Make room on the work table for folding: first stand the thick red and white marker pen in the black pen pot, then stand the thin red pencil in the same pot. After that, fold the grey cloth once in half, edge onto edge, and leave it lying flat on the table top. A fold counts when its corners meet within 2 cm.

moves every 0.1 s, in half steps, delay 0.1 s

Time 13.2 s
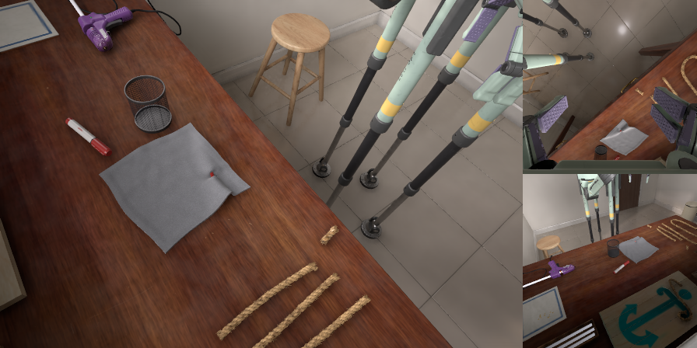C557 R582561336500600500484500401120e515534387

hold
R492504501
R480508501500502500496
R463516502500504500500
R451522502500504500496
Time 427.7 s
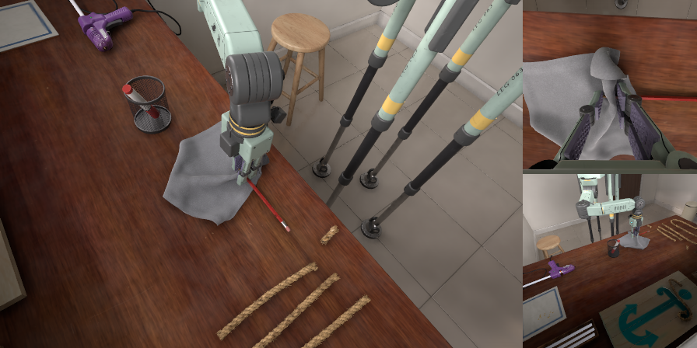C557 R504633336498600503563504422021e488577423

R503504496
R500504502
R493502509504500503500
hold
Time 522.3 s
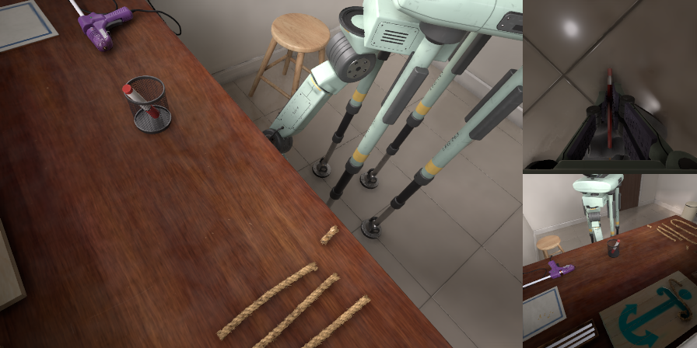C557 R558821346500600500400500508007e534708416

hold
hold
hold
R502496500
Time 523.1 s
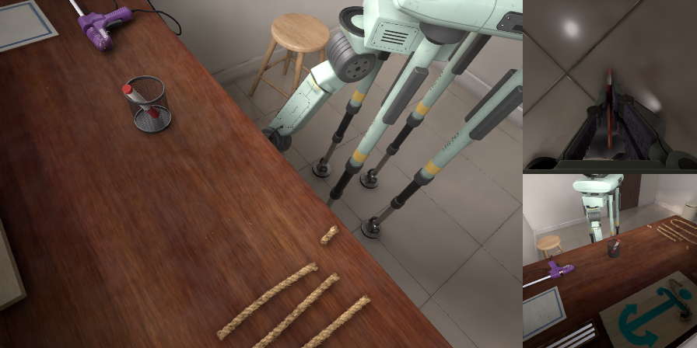C557 R558818346500600499400500508006e532707418

R501476504
R501474504
R501474504500498500500
R504474503
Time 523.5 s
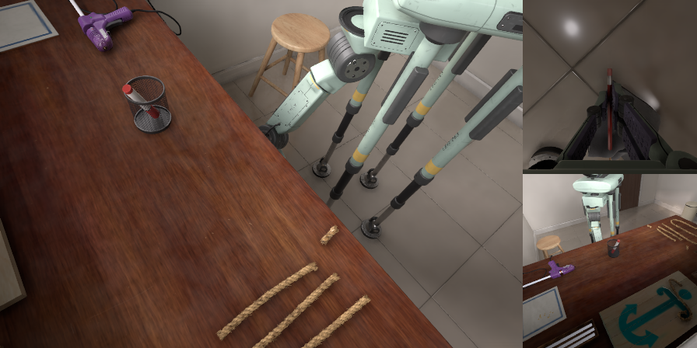C557 R558812347500600500400500507006e529706420

R503474505
R501476504
R502482502
R502486502502498498500
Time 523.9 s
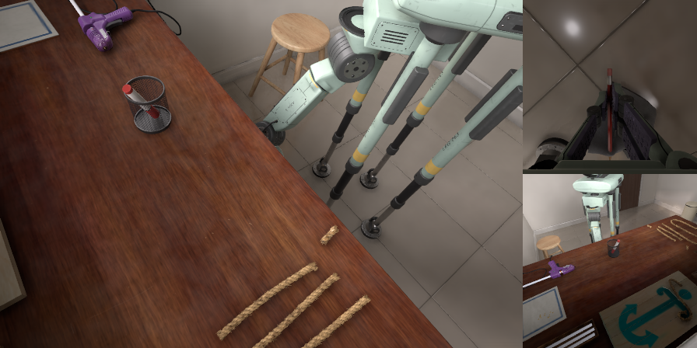C557 R559807348500600500400500506006e527705421

R502490502
R500494500500500500500
hold
hold
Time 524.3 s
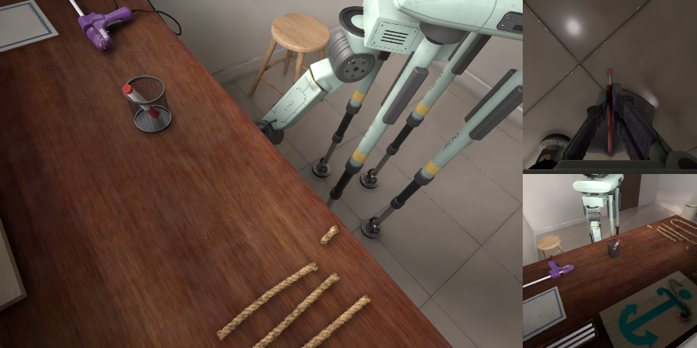C557 R559806348500600500400500506006e526704421

hold
hold
R503492505500498500500
R510476516500496500500
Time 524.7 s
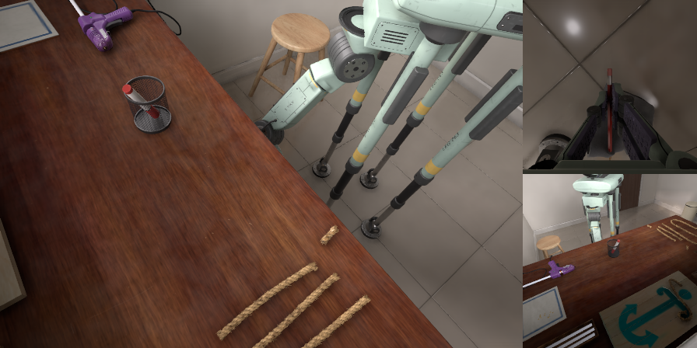C557 R559805348500600500400500505006e526704422

R516458527500492500500
R521450536500492500500
R520456540500492500500e479488531
R516470529
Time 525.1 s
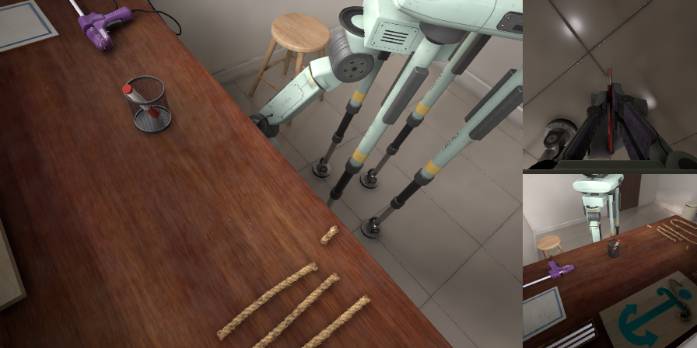C557 R563796355500600499400500499006e520701428

R506488513
hold
R500500500
hold
hold
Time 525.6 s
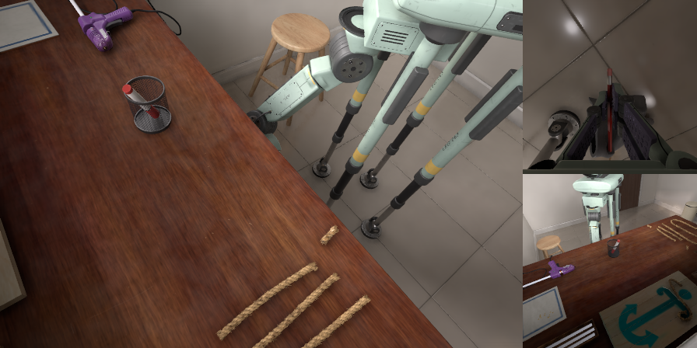C557 R564794357500600500400500499006e520700429

R500496500
R500488500e502488498
R500476500e502476498
R500468500e502466498
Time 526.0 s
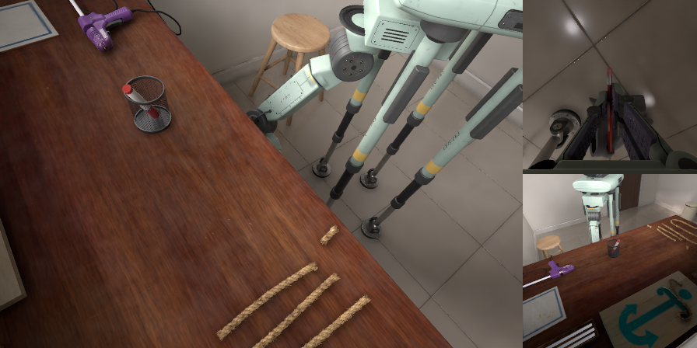C557 R564791357500600500400500499006e520698429

R500460500e500462500
R500450500e498458500
R500450500e498458500
R500454500e500458498
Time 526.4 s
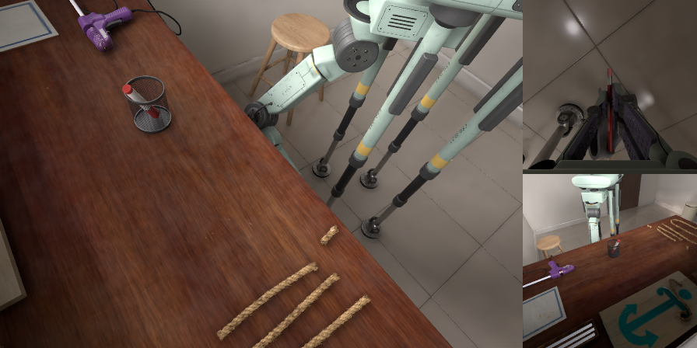C557 R564781357500600500400500499006e519689429

R500460500e500460498
R500460500e500460498
R500458500e500460498
R500460500e500460498
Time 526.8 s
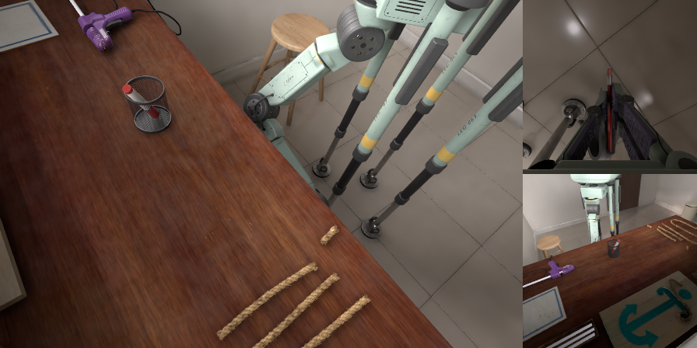C557 R564772357500600500400500499006e519680429

R500462500e502460498
R500462500e502460498
R500458500e500458500
R500458500e500460500
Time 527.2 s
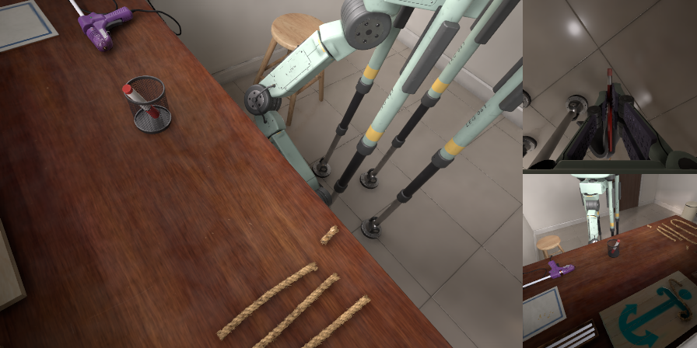C557 R564763357500600500400500499006e519671429

R500460500e502460498
R500458500e500458498
R500456500e500458498
R500460500e502460498
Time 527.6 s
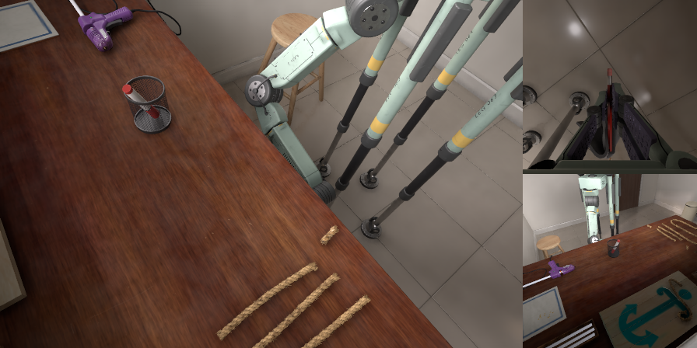C557 R564754357500600500400500499006e519661429

R500458500e502460498
R500460500e500460498
R500460500e500460498
R500462500e502462498
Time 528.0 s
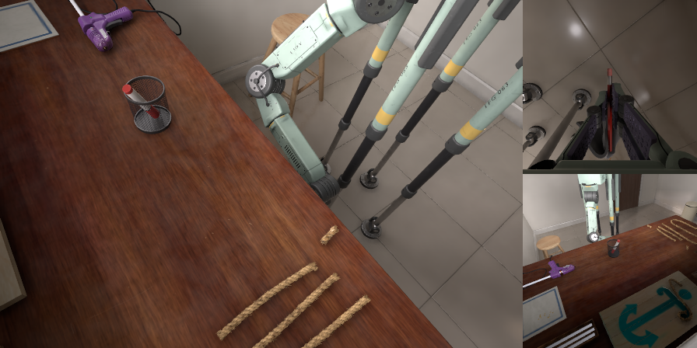C557 R564745357500600500400500499006e519653429

R500464500e502462498
R500474500e505466497
R502486500
hold
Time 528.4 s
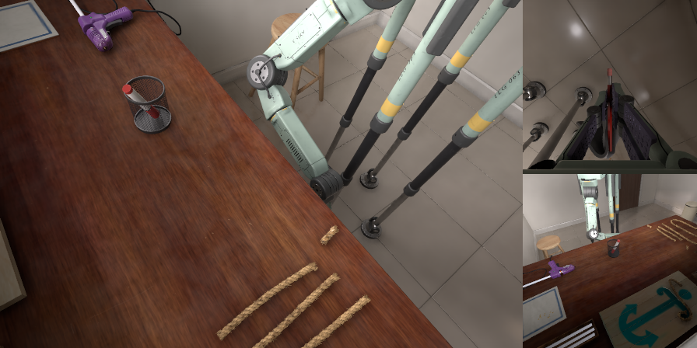C557 R564739357500600500400500499006e520646429

hold
hold
hold
R500498500
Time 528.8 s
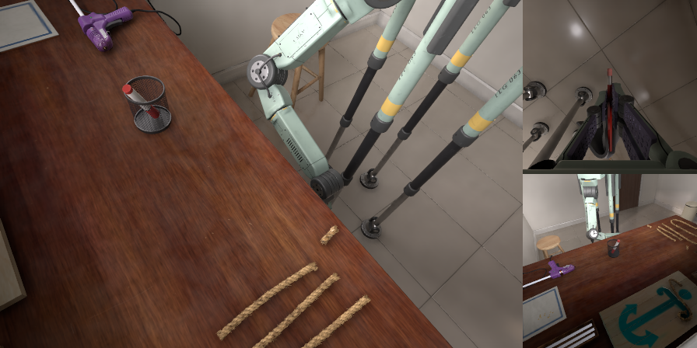C557 R564739357500600500400500499006e520646429

R500488498
R503464494500498498500
R505432491501496496500
R505402491503496496500e480476501
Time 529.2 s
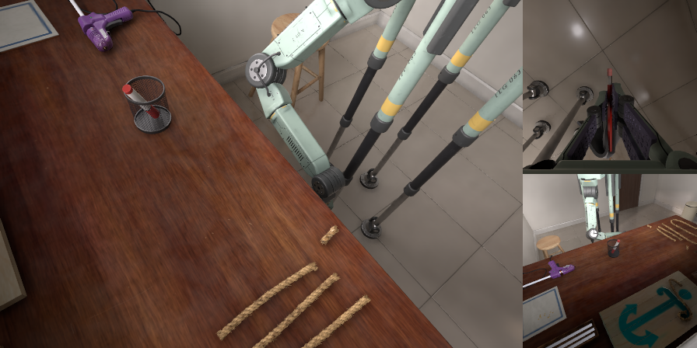C557 R565731356502600499400502497006e517644429

R507380495503494496500
R508364503501488496500e469470501
R506360515500486498500
R502360527502484502500e469468501
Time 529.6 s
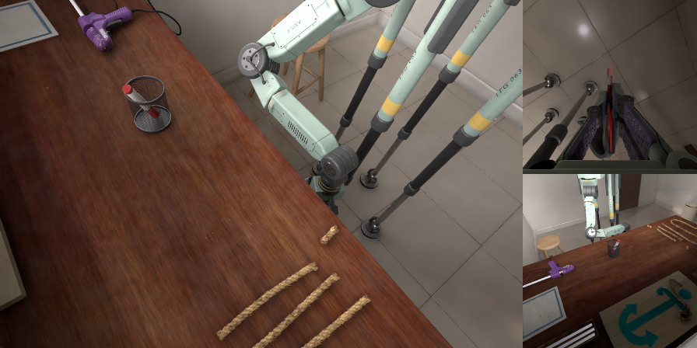C557 R566703357504600499401504490006e511637430

R501378535501482504500
R499402534501484504500e480474499
R498430528503488505500
R497462518
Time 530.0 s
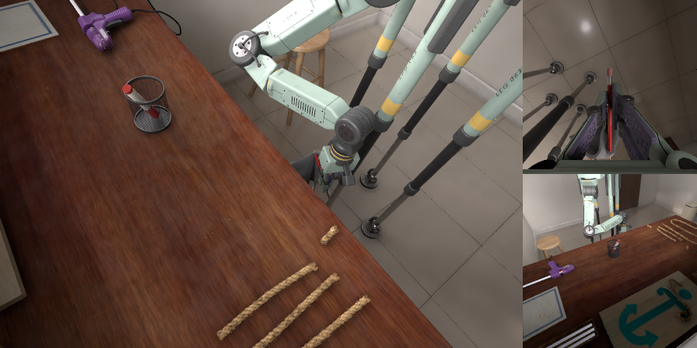C557 R566681363501600500402501479006e506631430

R499484508
R500496502500498500500
hold
hold
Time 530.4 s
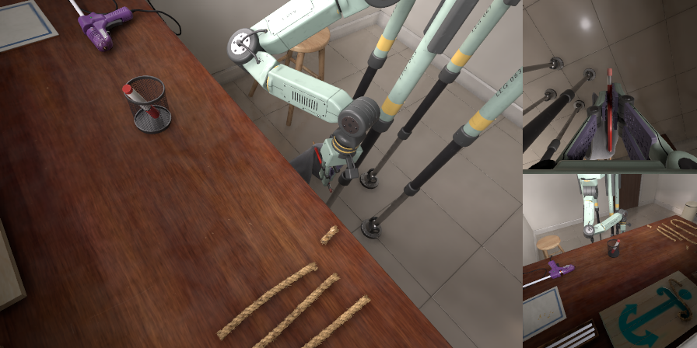C557 R566679364500600500403500477006e505631430

hold
hold
hold
hold
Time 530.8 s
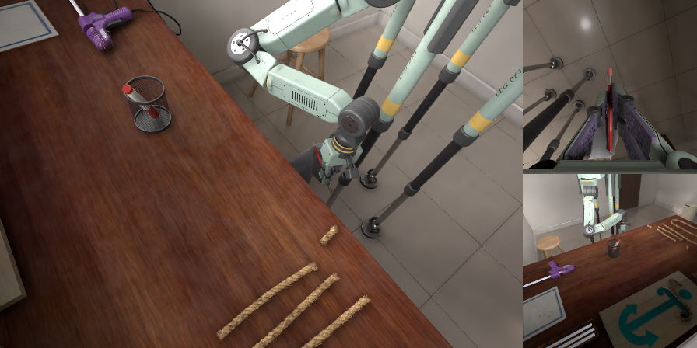C557 R566679364500600500403500477006e505631430

hold
hold
hold
hold
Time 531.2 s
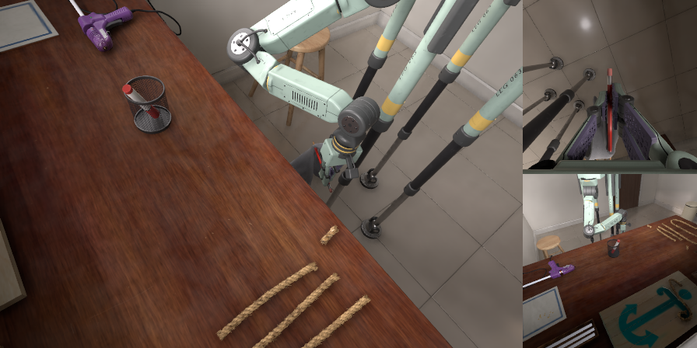C557 R566679364500600500403500478006e505631430

hold
hold
hold
hold
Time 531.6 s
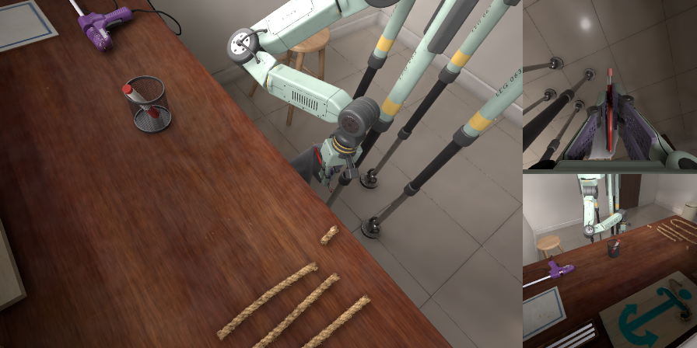C557 R566679364500600500403500478006e505631430

hold
hold
hold
hold
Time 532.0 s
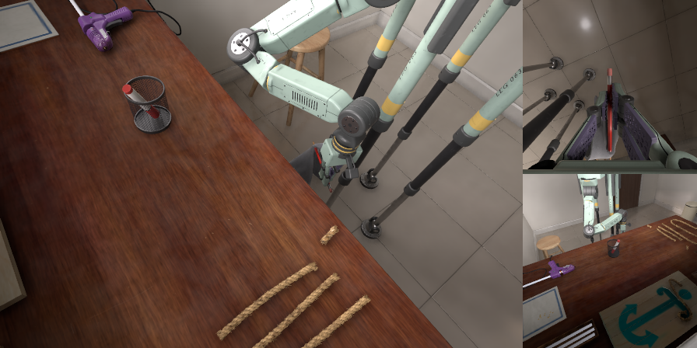C557 R566679364500600500403500478006e505631430

hold
hold
hold
hold
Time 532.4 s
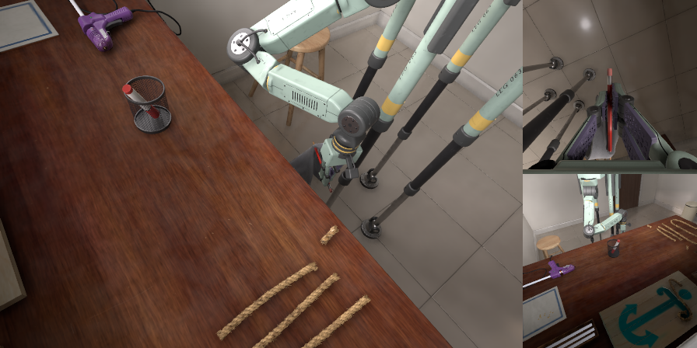C557 R566679364500600500403500478006e505631430

hold
hold
hold
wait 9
R498494498
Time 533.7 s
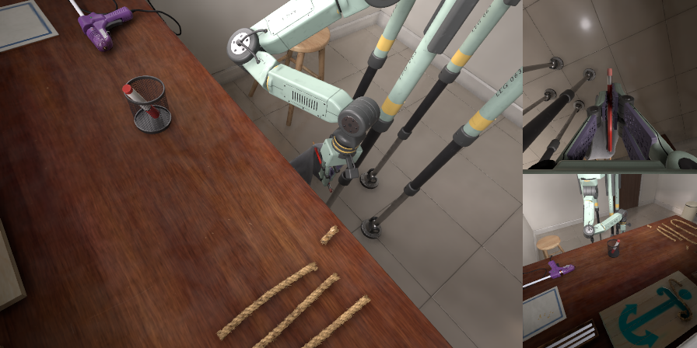C557 R566679364500600500403500478006e505631430

R491474495500502500500e491486493
R481446491502504498500e476464484
R475418490e464440474
R475394490500500498500e457422467
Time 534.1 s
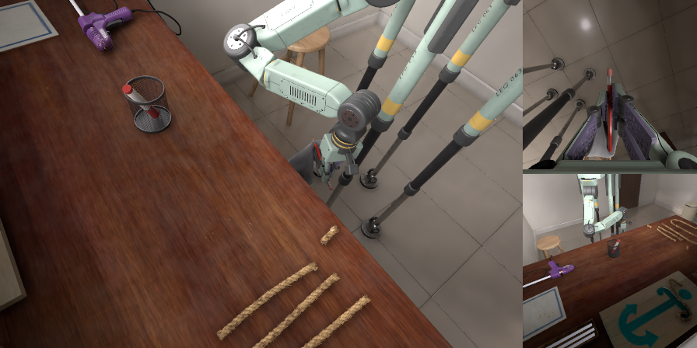C557 R562668363501600501402501479006e501623427

R483378493500498498500e458410461
R494374499500496498500e464406458
R503376507500494500500e472404459
R510394514502492502500e482416463
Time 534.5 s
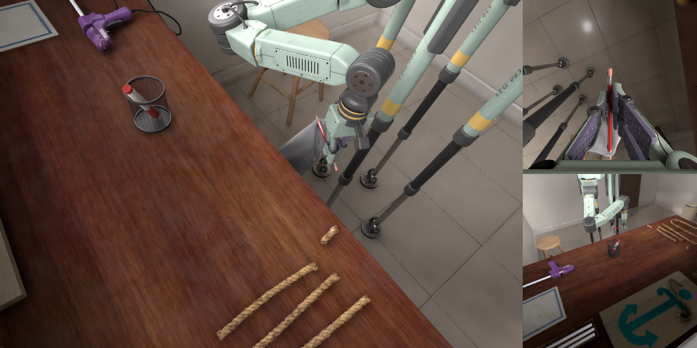C557 R561641363501600500403501477006e493603419

R512418514502492502500
R508452511e495460483
R503478507500498500500
hold
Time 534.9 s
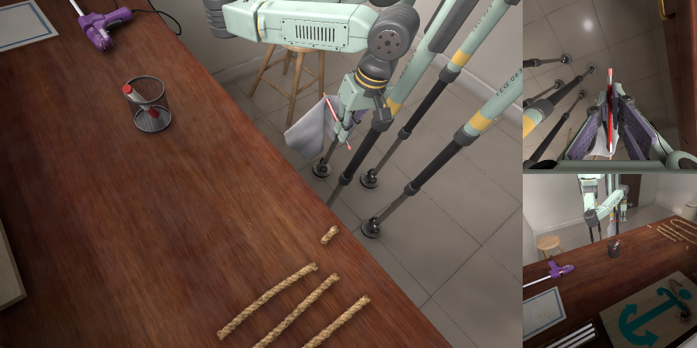C557 R562629365500600500404500473006e491593415

hold
hold
R500500498
R493494495
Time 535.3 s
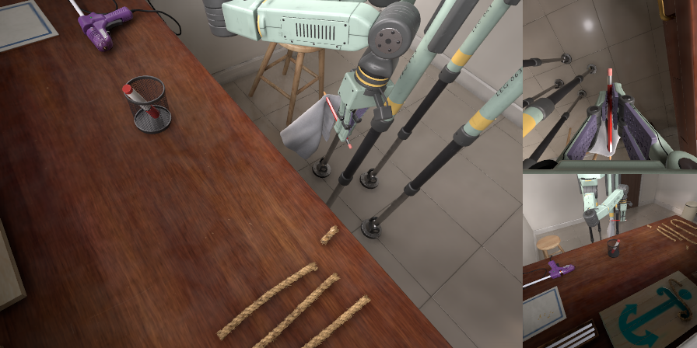C557 R562629365500600500404500473006e491593415

R479482489e492472511
R466466485e487450520
R455452479e488436522
R449436474e490422523
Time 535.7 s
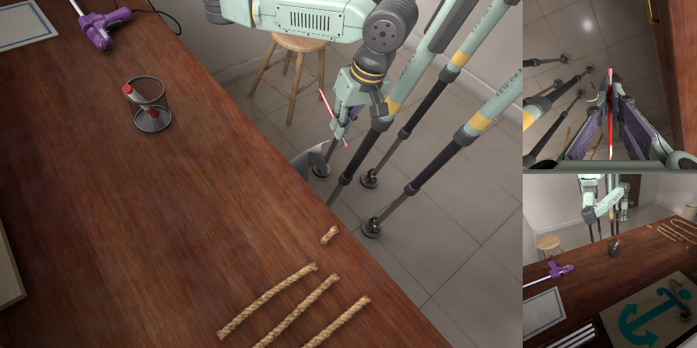C557 R556622361500600500404500473006e489584418

R450422472
R456412473e501402518
R462404474e507380519
R473400476500498500500e514386514
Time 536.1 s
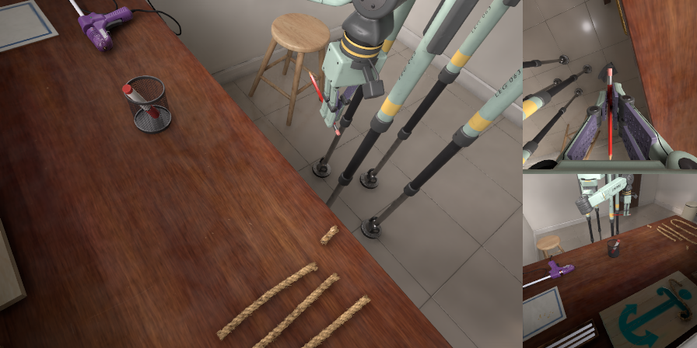C557 R546603355500600500404500473006e489563422

R483402477500496500500e521402507
R491404480500496500500e527406506
R500414486500496500500e528418504
R506426489500496500500e528430502
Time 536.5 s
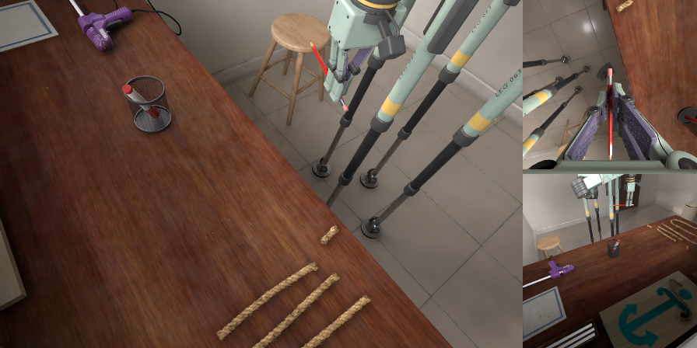C557 R544582351500600500405500470006e494542424

R505444491500496500500e524448502
R505458493
R503478496500498500500e508480499
hold
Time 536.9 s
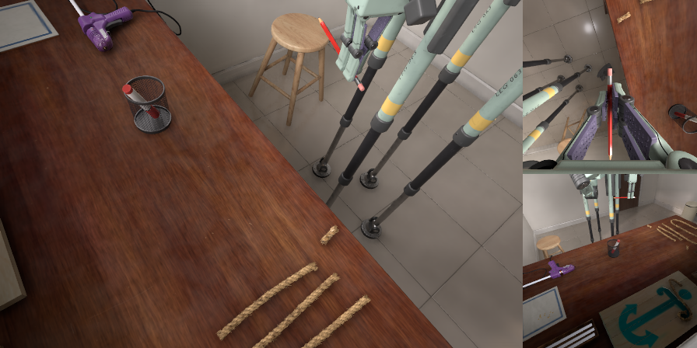C557 R545573350500600500405500468006e498534424

R500500500
hold
hold
R492498499496502501500
R483496495492504501500
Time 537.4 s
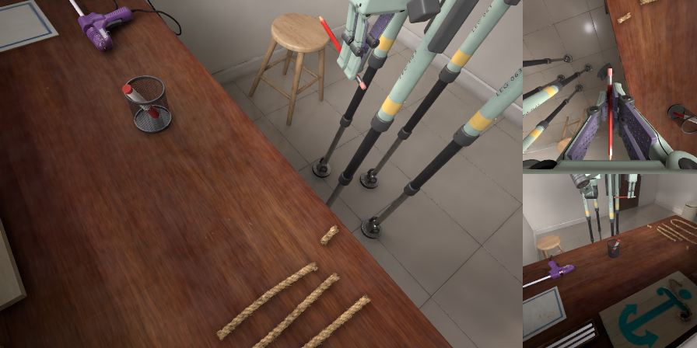C557 R545573350500600500405500468006e498534425

R473494494486506502500
R463492492479508503500
R457490491475508502500
R451488490471510502500
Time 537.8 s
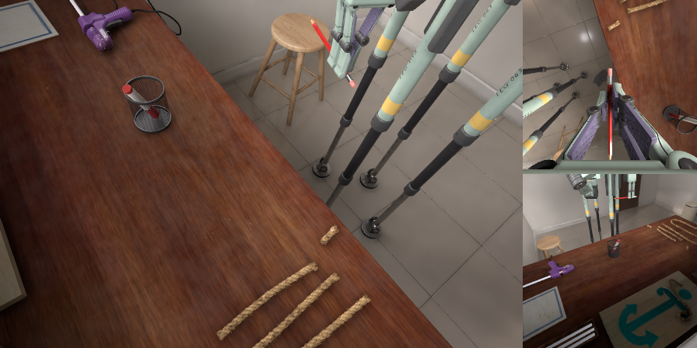C557 R538571348498599487404495473006e496537433

R449488492471510502500
R446490496471510504500
R446490498471510504500
R449490500471510504500
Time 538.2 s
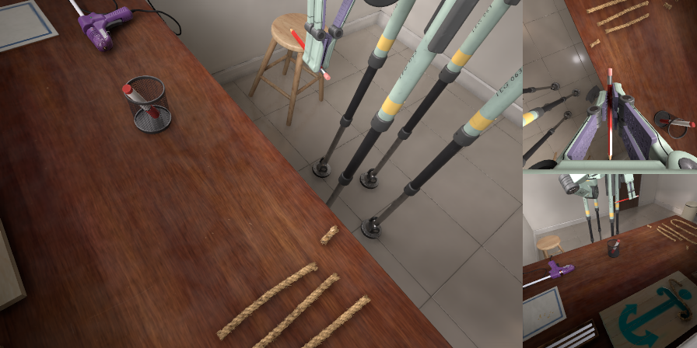C557 R526569347495594467402488482006e493543446

R449492500471512504500
R447494502471512504500e496550554
R447494504471510504500
R446494506471510502500
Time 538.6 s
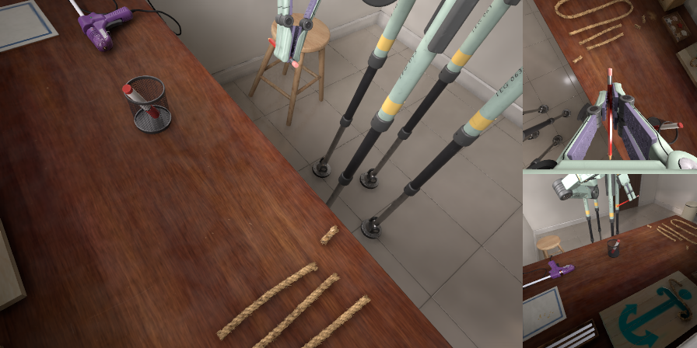C557 R515567347489585448402483493006e492554458

R448494506471510502500
R448496506471510504500
R448498506471512504500
R446498508471512504500
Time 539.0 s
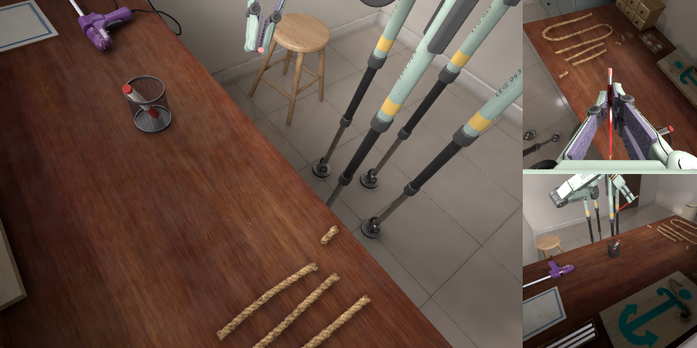C557 R504566348483571432402481504006e494566469

R449498514471510504500
R451500519471510504500
R450500525471512504500
R451500529471510502500e529586537
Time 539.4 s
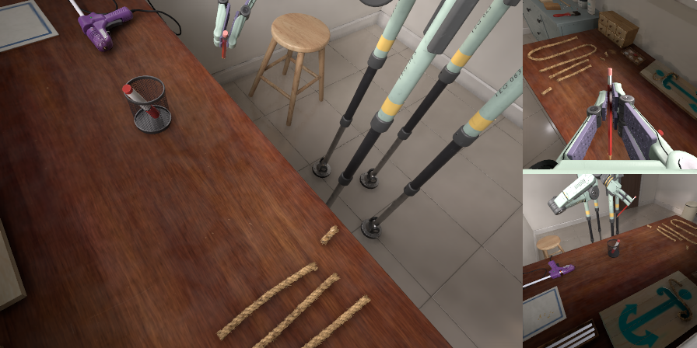C557 R492566352476554420403481517006e498581479

R450500533471510502500
R450502535471510504500
R450504537471512504500
R450502537471512504500
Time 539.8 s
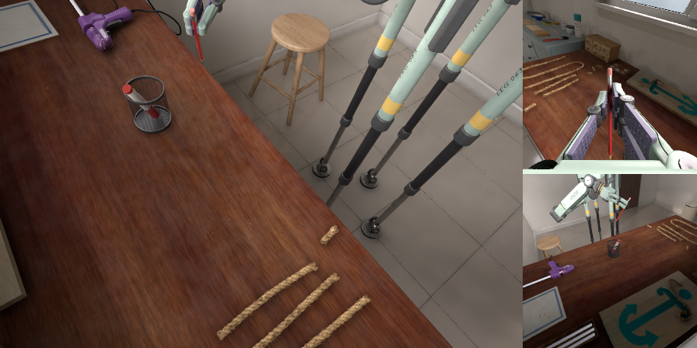C557 R482566359468535412405484528006e506601486

R448502534471512504500
R448504532471510502500
R449506530471510502500
R451508527471512504500
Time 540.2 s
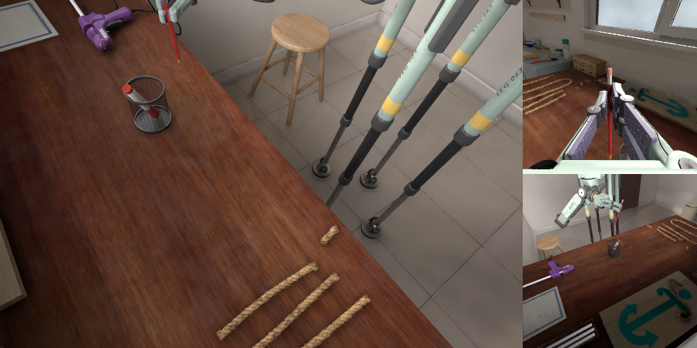C557 R470567366461515409408490538006e516619487

R456514520475510502500
R459520516479508503500
R470524510486506502500
R479522507490504500500
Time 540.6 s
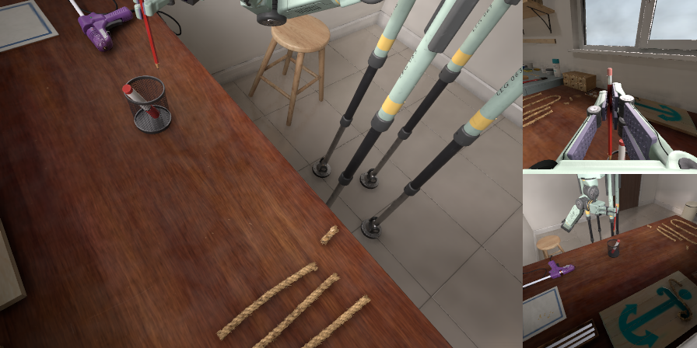C557 R461570370455498411411495545006e524632483

R489514504494502499500
R498504502498502500500
hold
hold
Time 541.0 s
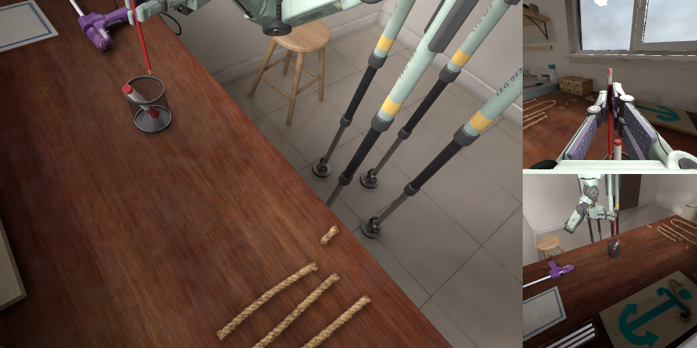C557 R459572371453495412412497547006e526635481

R500506500
R500512500
R500520500502500502500
R500528500
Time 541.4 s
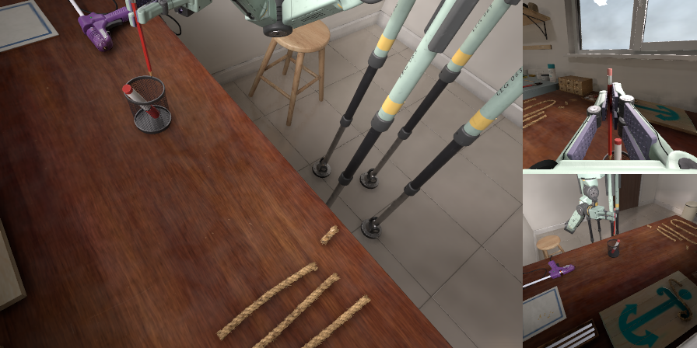C557 R459574371453495412412497547006e528636481

R500532500
R502536498502498502500
R502540498
R502542500502500502500
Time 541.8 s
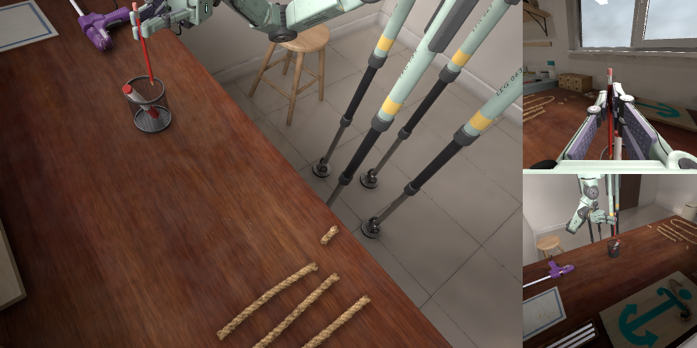C557 R459581371454495412412494547006e533641480

R502540500
R502538498502500502500
R502538498
R502540498502500502500e522514501
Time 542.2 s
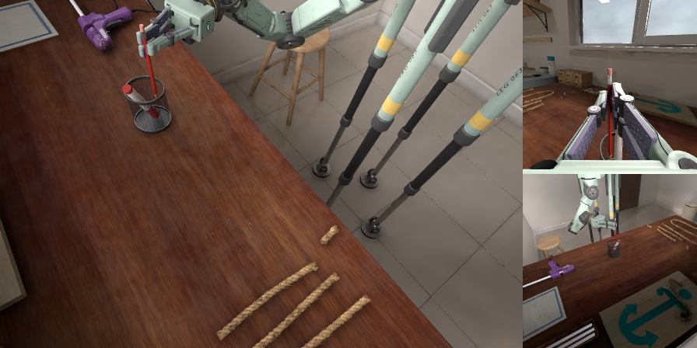C557 R460590371454495412412493547006e540646479

R500540498
R500538500502500502500
R502534500
R502530500502500500500
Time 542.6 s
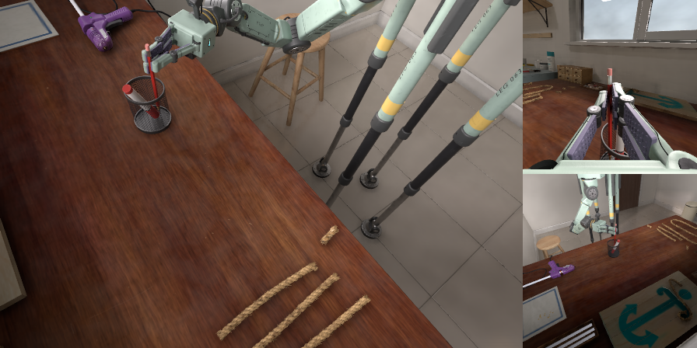C557 R460599371453495412412491547006e545648479

R500522498502500500500
R500516498
R500508500
hold
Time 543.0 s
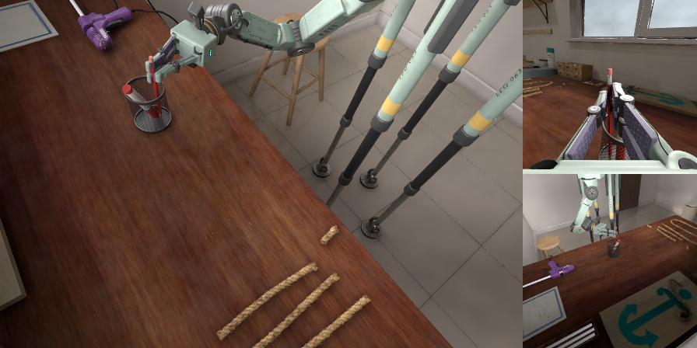C557 R460603370453495412412490547006e547649479

hold
R500502500
R500504500
R500506500
R500508500
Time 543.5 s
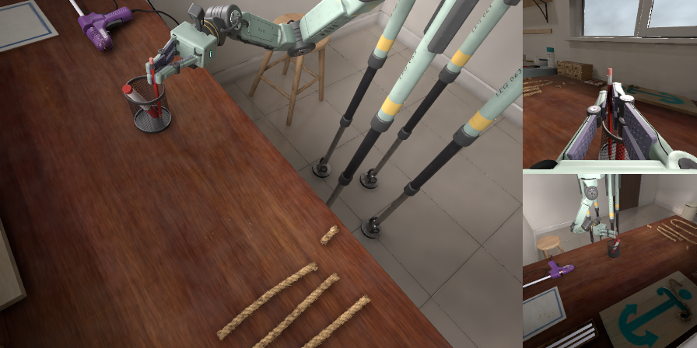C557 R460604370453495412412490547006e547650479

R500508500
R500506500
R500506500
R500506500
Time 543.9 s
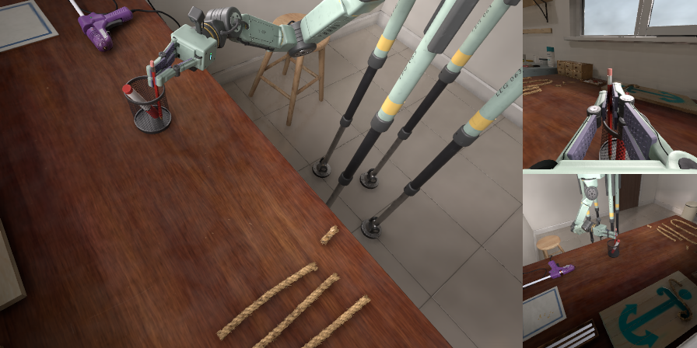C557 R460605370454495412412490547006e548650479

R502506500
hold
R500500500
hold
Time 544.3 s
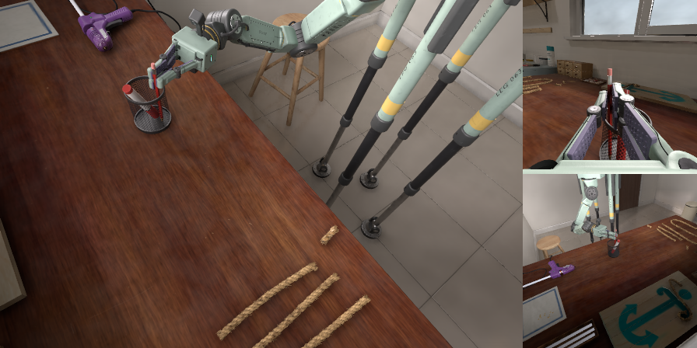C557 R461606370454495412412490547006e549650479

hold
R500500500500500500514
R500500500500500500507
hold
hold
